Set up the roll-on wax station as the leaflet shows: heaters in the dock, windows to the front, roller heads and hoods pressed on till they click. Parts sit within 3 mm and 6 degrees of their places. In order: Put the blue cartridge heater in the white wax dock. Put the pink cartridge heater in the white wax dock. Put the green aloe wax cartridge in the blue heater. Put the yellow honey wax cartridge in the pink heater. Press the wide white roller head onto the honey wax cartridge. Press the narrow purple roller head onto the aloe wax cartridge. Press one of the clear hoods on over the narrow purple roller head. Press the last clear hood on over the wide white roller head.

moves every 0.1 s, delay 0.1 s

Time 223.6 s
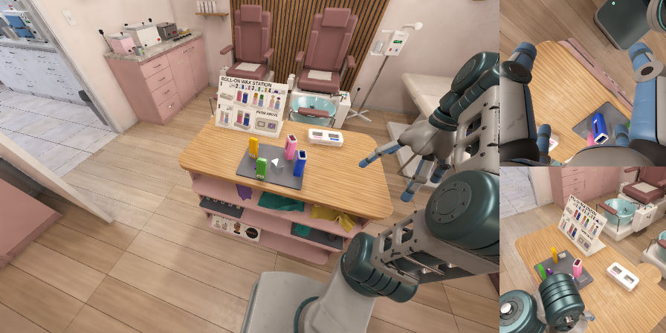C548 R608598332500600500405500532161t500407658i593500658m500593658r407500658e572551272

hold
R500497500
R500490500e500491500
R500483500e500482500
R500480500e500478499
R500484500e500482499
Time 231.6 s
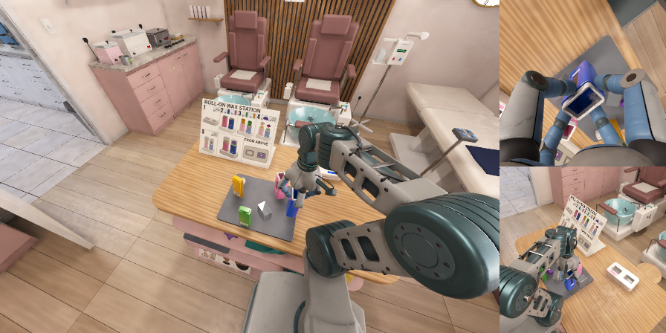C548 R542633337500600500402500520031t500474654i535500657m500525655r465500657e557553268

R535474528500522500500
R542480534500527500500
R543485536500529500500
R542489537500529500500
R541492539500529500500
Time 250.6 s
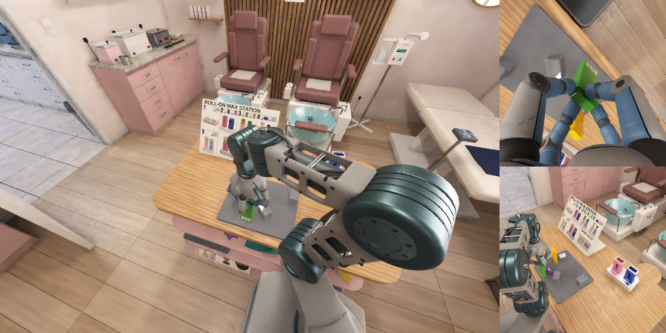C548 R500631331501600502405500532039t500473658i518500655m500531658r483500654e544552275

R546478529498499500500r532500477
R549481530499499500500
R550482530500499500500
R549482530
R549483531500499499500
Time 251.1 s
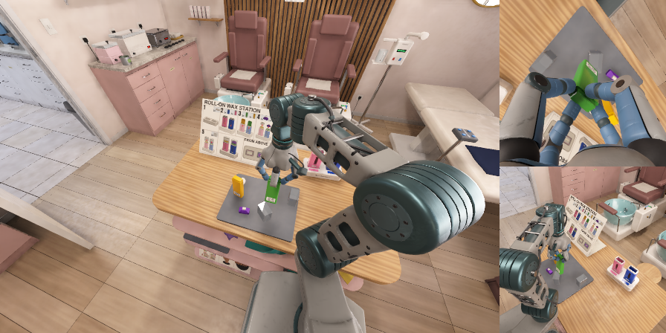C548 R525620346499600500405500530039t500473658i518500655m500531658r484500654e550551278

R549483531500498499500
R549483531
R549483531501499500500m501451467r531500478
R549484531501499500500
R549485531501499500500
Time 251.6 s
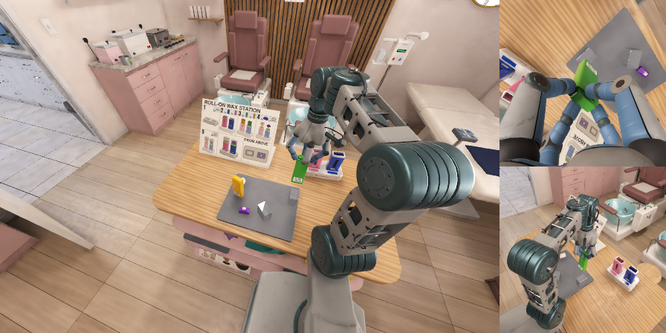C548 R551611362500600499404500527039t500473658i518500655m500531658r484500654e555551289

R550485531501499500500
R550486532501499500500m501451466
R549488533501499500500
R549492533502498499500
R550496534504498498500
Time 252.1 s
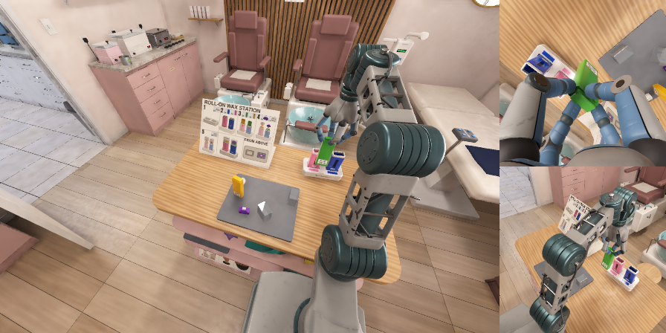C548 R578604379500600500403500525039t500473657i518500655m500531658r484500654e565555308

R549502534506499498500i467501475m501451466r530501479
R546508534506499498500m501450466r530501479
R539512530505499498500i467501475m501450465r530501479
R530514523504499498500m501450465r530501479
R517513515m501450465r530501479
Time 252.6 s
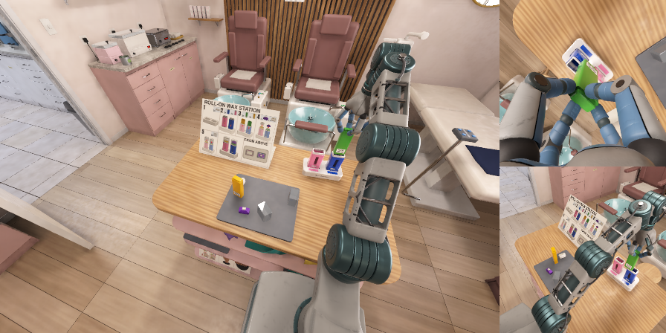C548 R602607395502600508402501522039t500473657i518500655m500531658r483500654e578569326

R507510508501500499500m501450465
R501505503i467501476m502450465r530501480
Ri467501476m502450465r530501480
Ri467501476m502450465r530501480
Ri467501476m502450465r530501480
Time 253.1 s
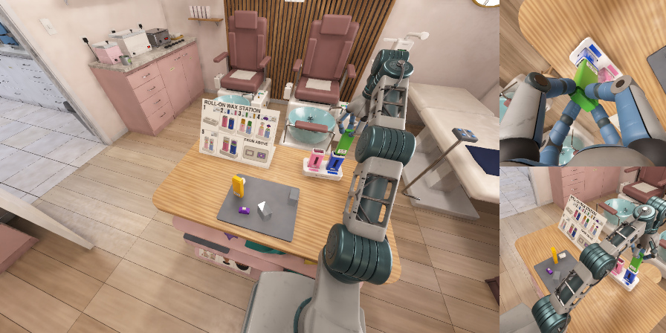C548 R606611398503600509402501522039t500473657i518500655m500531658r483500654e581573330

R500500501i467501476m502450465r529501480
Ri467501476m502450465r529501480
R500500500501500500500i467501476m502450465r529501480
R499501499504501499500i467501476m502450465r529501481
R499502498505501499500i467501476m502450465r529501481
R500502498i467501476m502450464r529501481
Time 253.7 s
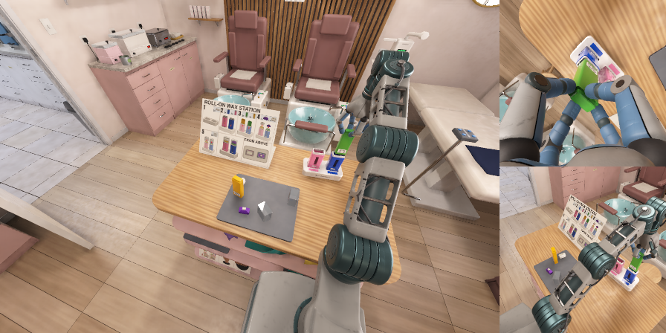C548 R605611399504599511403501522039t500473657i518500655m500531658r483500654e580570327

R501503500i468501476m502450464r529501481
R500504501i468501476m502450464r529501481
R499504500i468501476m502450464r529501481
R500504499i468501477m502450464r529501481
R500504499i468501477m502450464r529501481
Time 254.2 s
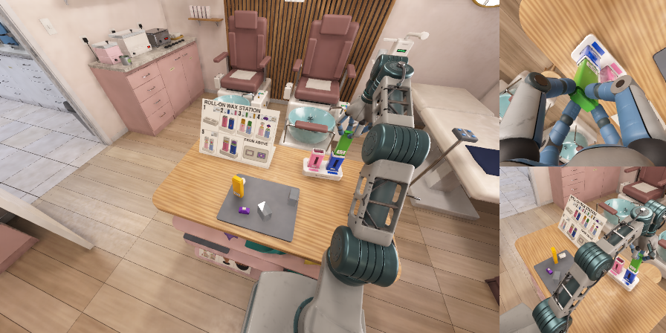C548 R605613399505599514403501523039t500473657i517500655m500531658r483500654e580568324

R500504500t500534480i468501477m502450464r528501482
R500503500i468501477m502450464r528501482
Ri468501477m502450464r528501482
Ri468501477m502450464r528501482
Ri468501477m502450464r528501482
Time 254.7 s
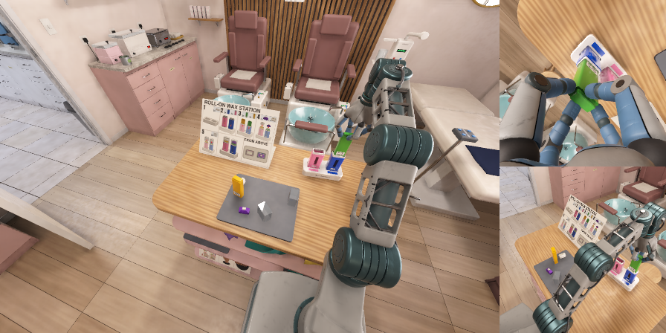C548 R605615399504599514403501523039t500473657i517500655m500531658r483500654e581567323

Ri468501477m502449463r528501482
R500502499i468501476m502449463r528502482
R500507499t500534479i468501477m502449463r528502482e495497499
R500516499i468501477m502449463r528502482e495495498
R499526500i468501477m502449463r527502483e497496497
R500533500i468502477m502449463r527502483e499497497
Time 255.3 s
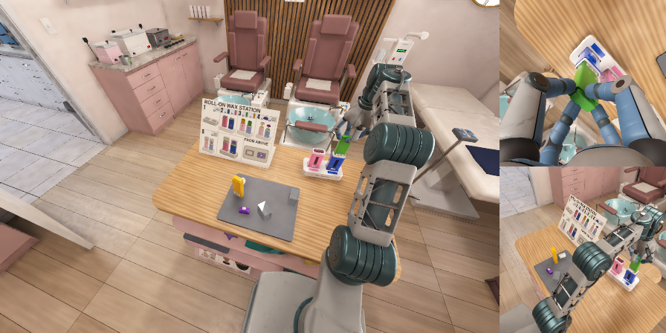C548 R605622398504599514403501523039t500473657i517500655m500531658r483500654e579566322

R501536499i468502477m502449463r527502483e501499498
R500532499i468502477m502449463r527502483e501500499
R500524499i468502477m502449462r527502483e501500501
R500515500i468502477m502449462r527502483e500500501
R500510500i468502477m502449462r527502483e500501501
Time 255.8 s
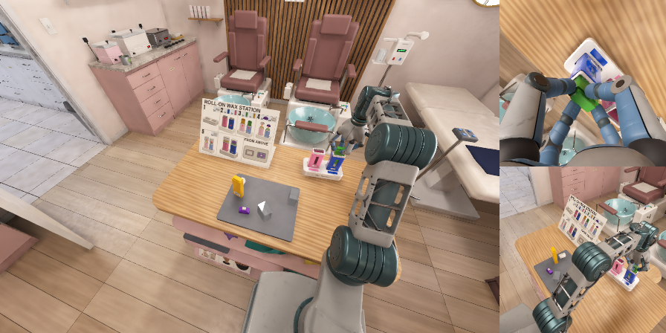C548 R606636398504599514403501523039t500473657i517500655m500531658r483500654e580565321

R499506500i468502477m502449462r527502483e500501501
Ri468502477m502449462r527502483
R500500499i468502477m502449462r526502484
Ri468502477m502449462r526502484
Ri468502477m502449462r526502484
Rt500519491i483501490m502470485r514501493
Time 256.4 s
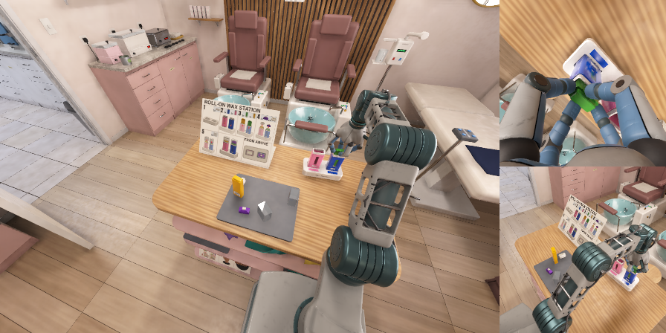C548 R605638398504599514403501523039t500473657i517500655m500531658r483500654e580565321

Rt500500499i501500500m500500501r501500500
R500499500t500498500i502500500m500502500r498500500
Rt500496500i504500500m500504500r496500500
Rt500491500i513500501m500508499r486500501
Rt500491500i516500502m500508499r481500502
Rt500495500m500502499r486500502
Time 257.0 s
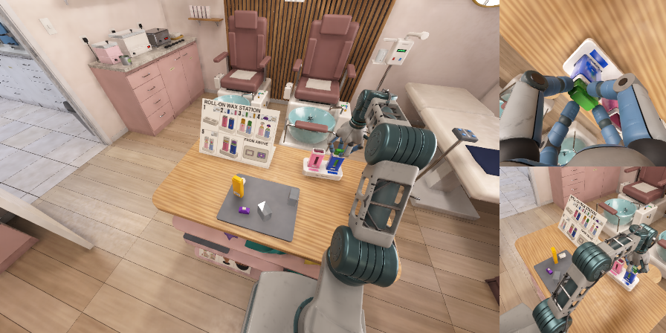C548 R606638398504599514403501523050t500467658i524500655m500536659r478500655e580566321

Rt500499500m500498499
Rt500501500r498500501
hold
R500496500
R500491500
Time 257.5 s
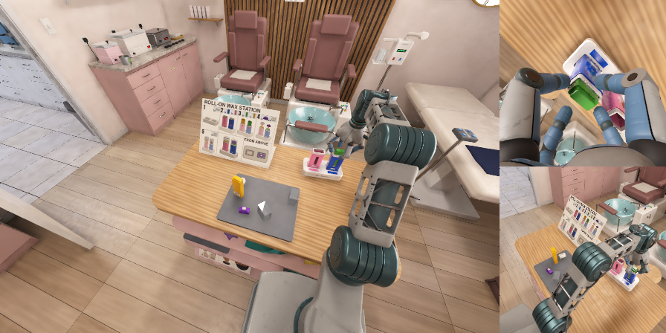C548 R606638398504599514403501523056t500463658i536500657m500538657r464500657e580566322

R496484499500501500500
R491479497
R479479494498501500500t500499500i502500500m500501500r498500500
R465484490496502501500
R452489487494503502500
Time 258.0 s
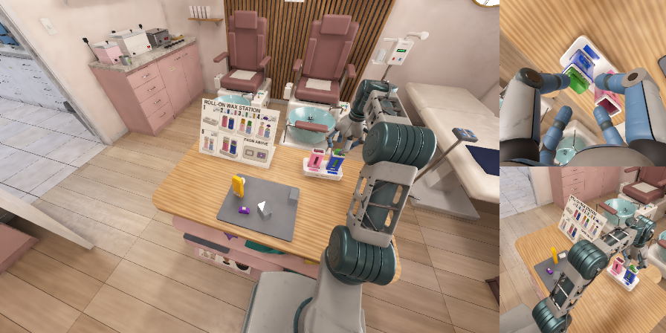C548 R599629397504599512403501524056t500462658i537500657m500538657r463500657e577564320

R445492485492503503500
R443494484492504503500
R443495484494504502500
R442496483496503502500
R442496482498503501500
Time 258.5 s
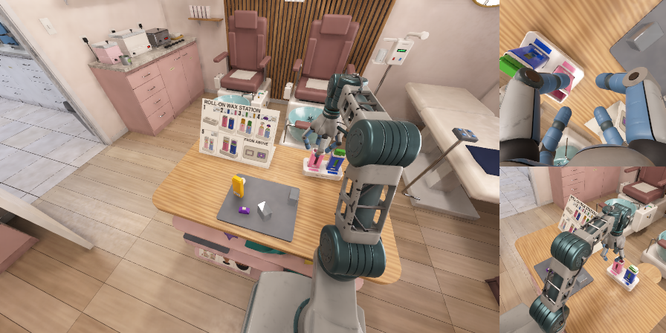C548 R570625388501600501405500531058t500462658i538500657m500538658r462500657e564559316

R442496482499504501500
R441496482499504501500
R442498482500503500500
R442499482500503500500
R442500482500503501500
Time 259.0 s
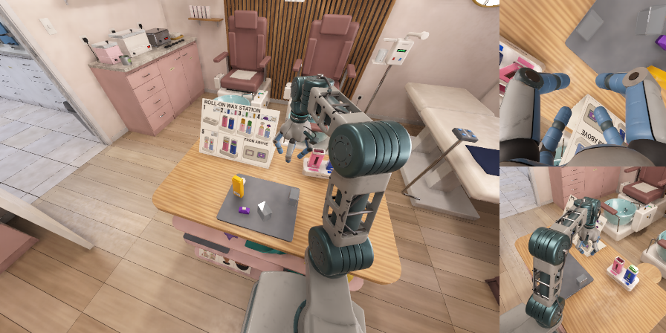C548 R538624379501600501407500537058t500462658i538500657m500538658r462500657e551554308

R442503483499504501500
R443505483499504500500
R442507483500503500500
R443509483500503500500
R445510484500503501500
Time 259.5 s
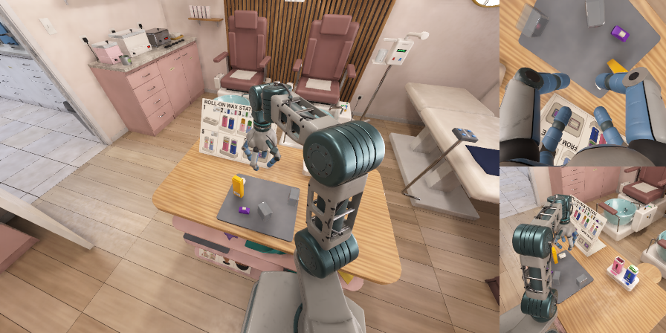C548 R507626370501600501410500543058t500462658i538500657m500538658r462500657e538553305

R452512487500503501500
R463513490
R477514493500501500500
R489514497
R497510499
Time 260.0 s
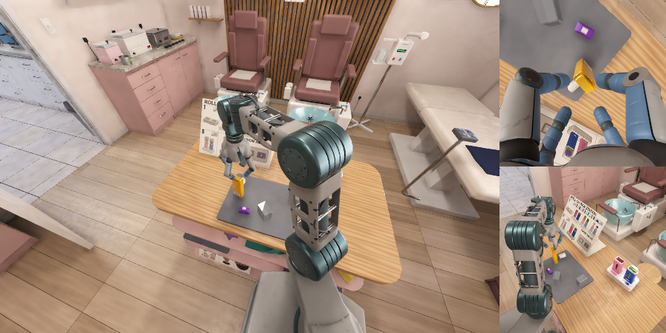C548 R487633365501600500412501547058t500462658i538500657m500538658r462500657e527555305

R500504500500500501500
hold
hold
hold
R500502500500501500500
R500505500501503499500
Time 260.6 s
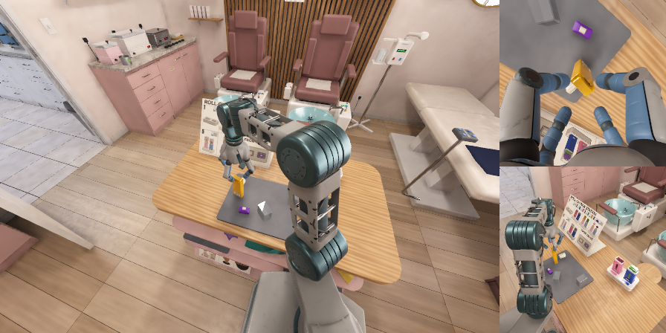C548 R487635365500600500412500547058t500462658i538500657m500538658r462500657e526555306

R500509499501505499500
R499513498502506499500
R500517499503504498500
R500519499504502498500
R500515500503500498500
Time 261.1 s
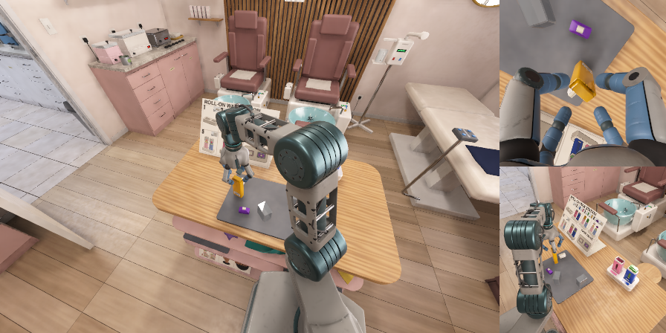C548 R486641364502600503416500554058t500462658i538500657m500538658r462500657e525555306

R500509500502500499500
hold
hold
hold
Rt500512500i489500500m500488500r512500500
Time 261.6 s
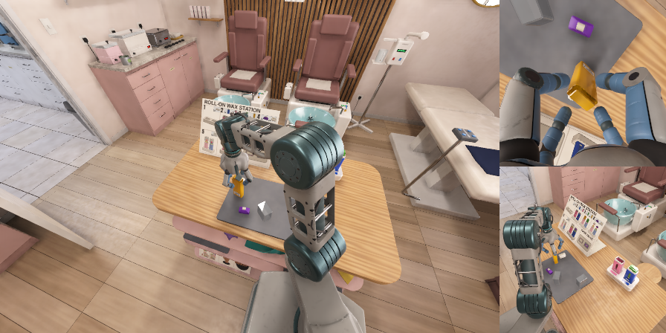C548 R486645364504600506416500554058t500462658i538500657m500538658r462500657e524555306

R501501500
Rt500513500i489500500m500488500r512500500
Rt500500499i488500500m500500499r512500500
Ri489500500m500500499r512500500
Rt500505498i497500500m500494498r502500499
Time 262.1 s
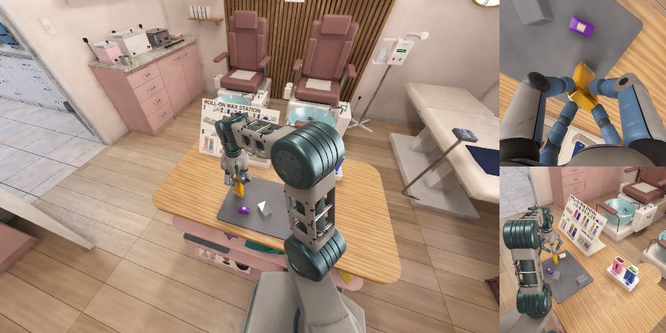C548 R487645364504600506416500554043t500470658i523500657m500532658r477500658e524555306

Rt500518494i487500492m500477491r513500491
Rt500528487i472500480m500461480r529500479
Rt500534481i463500471m500451468r538500471
R500496500r535500474
R500490499i465500473
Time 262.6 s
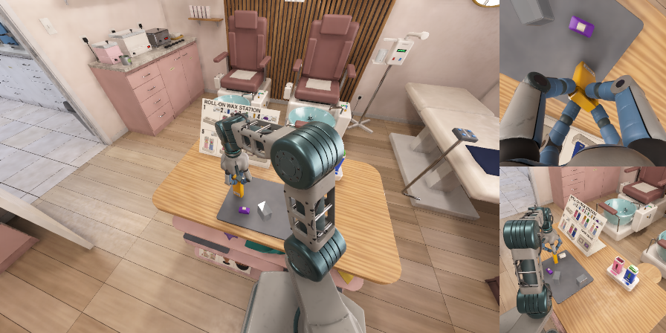C548 R487645364504600506416500554039t500473657i518500655m500531658r483500654e524555306

R504482502499499501500i466500474r532500477
R512475505497499502500
R526473510496498502500
R541475516496496502500
R551477520497495502500
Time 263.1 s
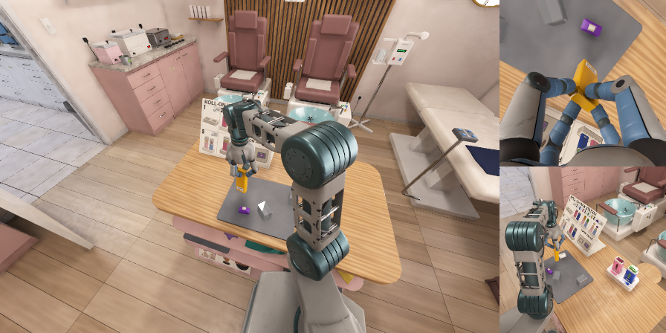C548 R494634367502600502415500552039t500473657i518500655m500531658r484500654e529554305

R556479521498494501500
R557478521499494500500
R556477520500494500500m501451467r531500478
R556475520500495500500
R555473520500495500500
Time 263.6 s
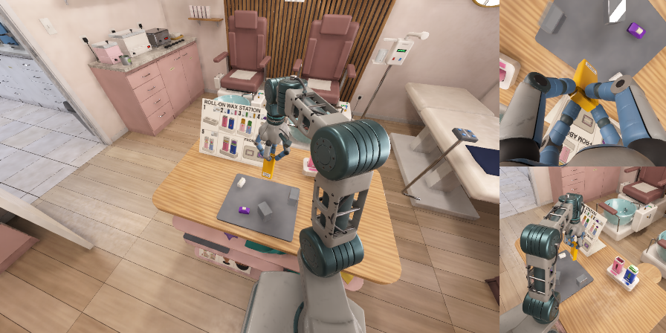C548 R524622378500600500409500542039t500473657i518500655m500531658r484500654e542554308

R554473520500494500500
R554475521500494500500
R556479523501494500500
R556484525502494500500
R556490527503495499500
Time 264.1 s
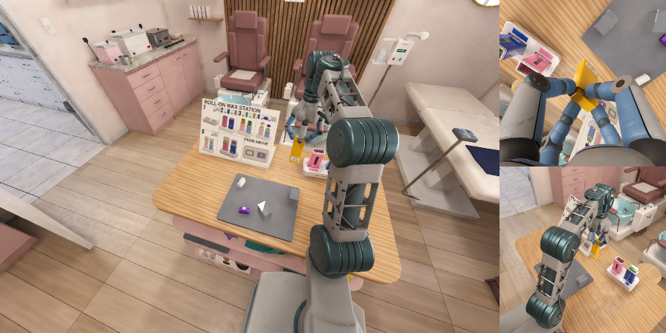C548 R554609389500600501405499532039t500473657i518500655m500531658r484500654e554558317

R557496528504495498500
R552500526505495498500t500533481m501451467r530501479
R543502522504495499500
R530504516503497499500m501451466r530501479
R516508510501498499500
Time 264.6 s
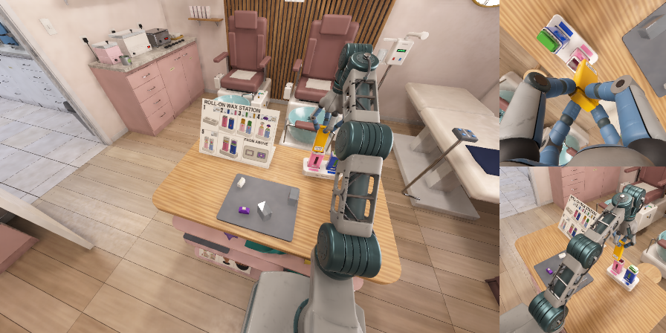C548 R580608402501600507403499523039t500473657i518500655m500531658r484500654e566570331

R506506504i467501475m501451466r530501480
Ri467501475m501451466r530501480
R500500500i467501475m501451466r530501480
Ri467501475m501451466r530501480
Ri467501475m501451466r530501480
R500500501502500500500i467501475m502451465r530501480
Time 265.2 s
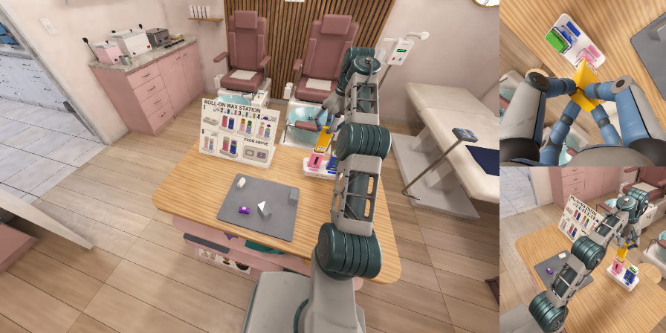C548 R583610404502600507402500522039t500473657i518500655m500531658r484500654e569573334

R500501500505501500500i467501475m502451465r529501480
R500502498505501500500i467501475m502451465r529501480
R501502498i467501476m502451466r529501481
R500503500i467501475m502451465r529501481
R500504501i467501475m502451465r529501481
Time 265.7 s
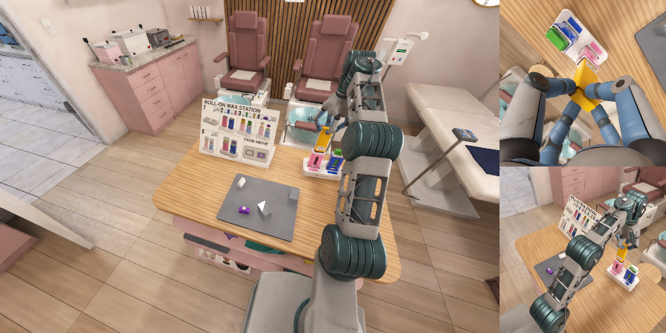C548 R583611404502599513403499522039t500473657i518500655m500531658r484500654e569568328

R500504500t500533480i467501475m502451465r529501481
R500504499i467501475m502451465r529501481
R500504500i467501476m502451465r529501482
R500504500i467501476m502451465r529501482
R500503499i467501476m502451465r529501482
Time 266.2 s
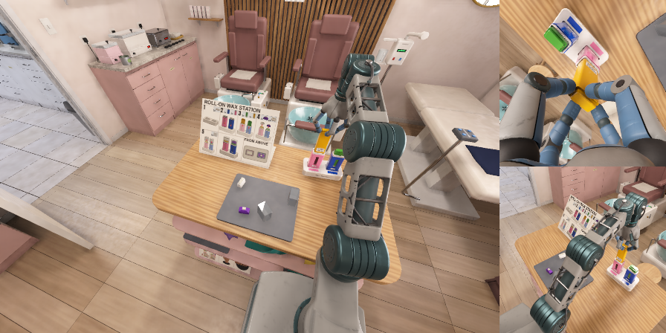C548 R583614404502599513403499522039t500473657i518500655m500531658r484500654e569567327

R500501499i467501476m502450465r529501482
Ri467501476m502450465r528501482
Ri467501476m502450465r528501482
Ri467501476m502450464r528501482
R500502500i467501476m502450464r528502482
R500507500i467501476m502450464r528502482e493495498
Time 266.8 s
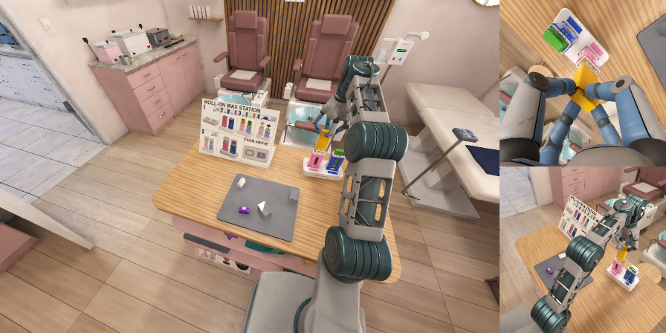C548 R583615404502599513403499522039t500473657i518500655m500531658r484500654e570567326

R500517500i467501476m502450464r528502482e491492497
R498527499500500500500i467502476m502450464r528502483e494494495
R500534499i467502476m502450464r528502483e498497496
R501536499500500499500i467502476m502450464r528502483e500499498
R500532499i467502476m502450463r527502483
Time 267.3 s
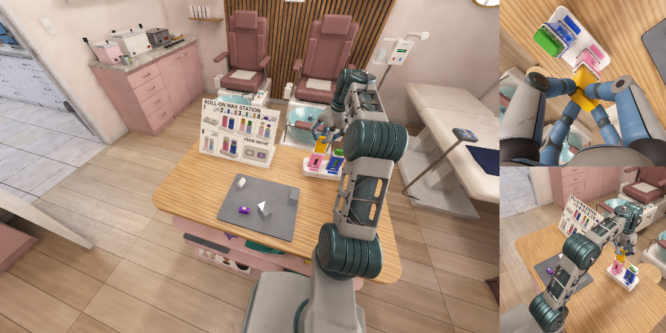C548 R583626404502599513403499522039t500473657i518500655m500531658r484500654e567565325

R500523499i467502476m502450463r527502483
R500515499i467502476m502450463r527502483
R500510500i467502476m502450463r527502483
R500506500i467502476m502450463r527502484
Ri467502476m502450463r527502484
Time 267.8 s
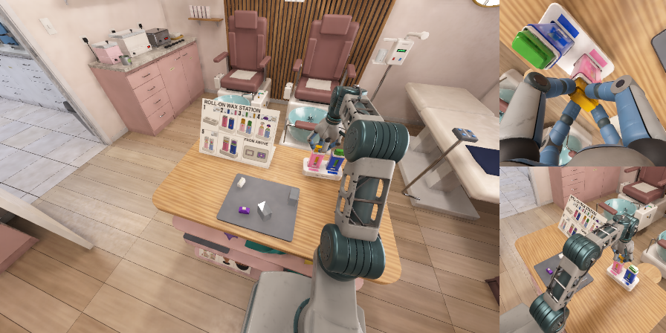C548 R583638404503599513403500522039t500473657i518500655m500531658r484500654e568565325

R500500499499500500500i467502476m502450463r527502484
Ri467502476m502450463r527502484
Ri467502476m502450463r526502484
Rt500518492i482501490m502471486r514501493
Rt500501500i501500500m500501500r500500501
Rt500498500i502500500m500502500r498500500
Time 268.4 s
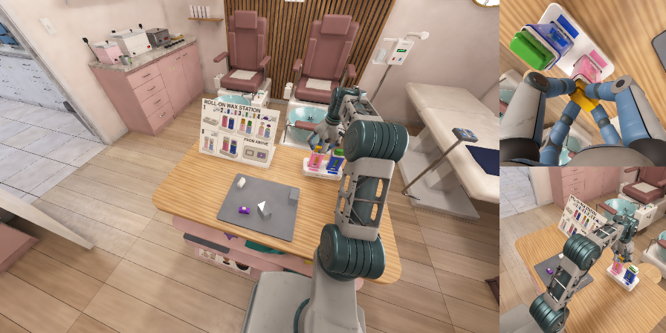C548 R583638404503599512403500522040t500473657i518500655m500531658r483500654e568565325

R500500500t500496500i504500500m500504500r496500500
Rt500491499i513500500m500508499r485500501
Rt500490499i516500501r481500502
Rt500495500i512500502m500502499r485500502
Rm500498500r493500502
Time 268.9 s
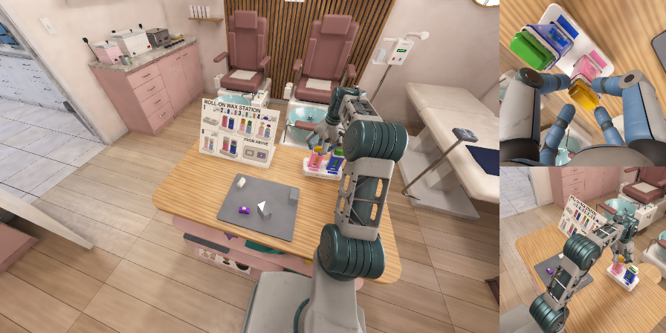C548 R583638404503599512403500522059t500462657i532500656m500540658r468500656e568565325

Rt500502500m500497500r498500501
R500499500t500501500i501500501
R500496500i501500500
R500491500i501500500
R496484499
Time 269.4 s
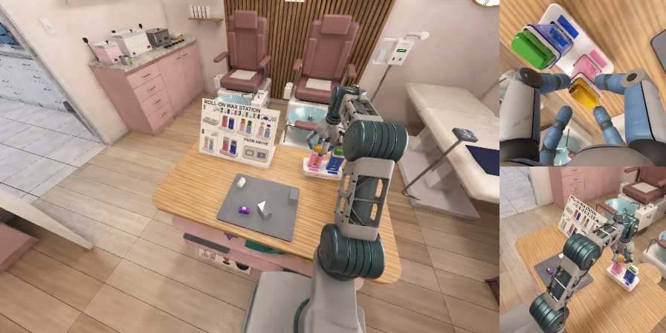C548 R583637404503599512403500522055t500463657i536500657m500537658r463500657e568565325

R489478498500501500500
R476479496499502501500t500499500i501500500m500501500r499500500
R461483493497503501500
R450492490494504501500
R443500487492505502500
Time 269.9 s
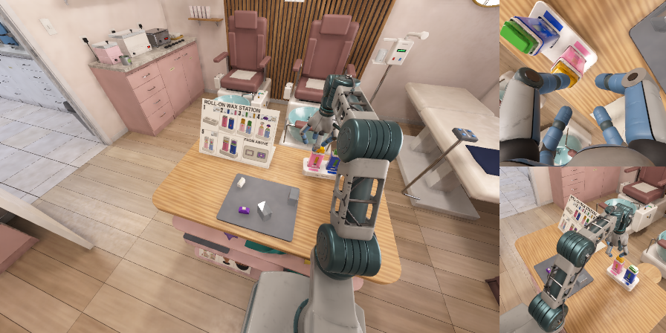C548 R571628401502600509403500526057t500462657i537500657m500538658r463500657e563563324

R442508485493505502500
R443512484495505501500
R443515483497505501500
R444517483499505501500
R445519482500505501500
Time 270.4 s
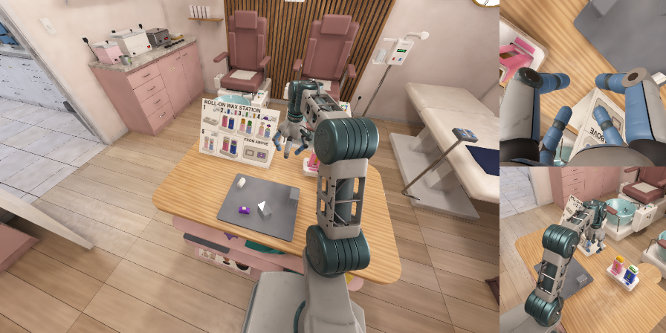C548 R540633393500600500406500535057t500462657i537500657m500538658r463500657e549561322

R445519482500504501500
R445520484500504500500
R445521485500505500500
R446523485500505500500
R447523485500504501500
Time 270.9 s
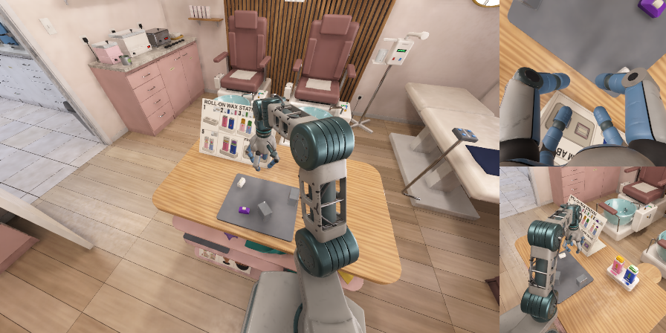C548 R510644385500600500410500544057t500462657i538500657m500538658r463500657e535560319

R453523488500504501500
R462522491500503500500
R474520494500502500500
R487516497
R497511499
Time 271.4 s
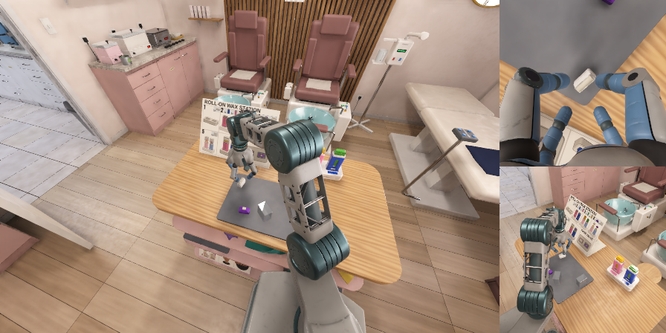C548 R490656380501600500413501549057t500462657i538500657m500538658r463500657e522563321

hold
hold
hold
hold
R500506500
R500512500
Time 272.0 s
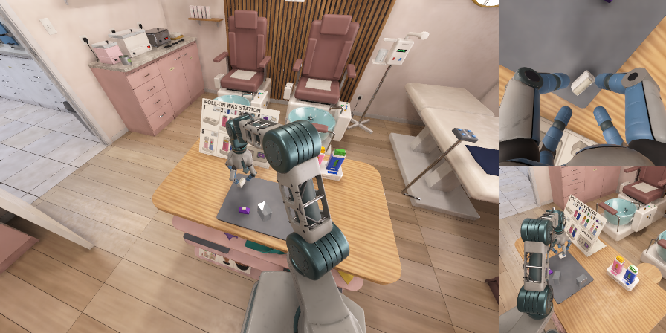C548 R489658380500600500413500548057t500462657i538500657m500538658r463500657e521564321

R500521500
R500525501
R500523500
R500515500
R500507500
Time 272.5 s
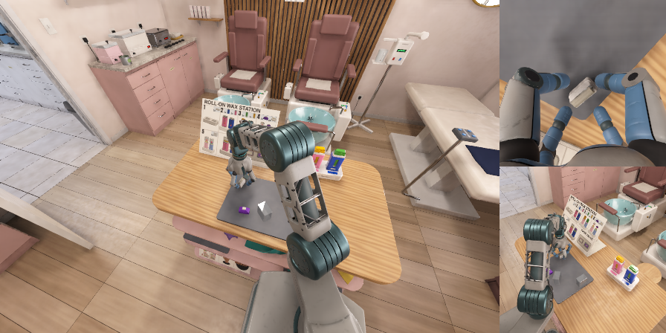C548 R489668380500600500413500548057t500462657i538500657m500538658r463500657e519567325

R500502500
hold
hold
Rt500506500i494500500m500494500r506500500
Rt500512500i488500500m500488500r512500500
Rt500512500i488500500m500488500r512500500
